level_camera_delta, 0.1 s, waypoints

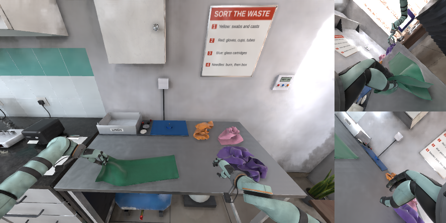R 246 522 337, -7 90 42, -16 -43 89, 26, tips 13 20 105, 18 59 105, 3 59 105. L -325 516 366, 35 94 4, -93 35 -13, 0, tips 12 -31 105, 17 -43 106, 3 -43 106. Base. Head 2 27. Camera 599, 0 50 87, 100 0 0

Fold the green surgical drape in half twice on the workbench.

R501500500500500500501t500499500i500500500 L493497531500509505500t502477491i499515493m501508496
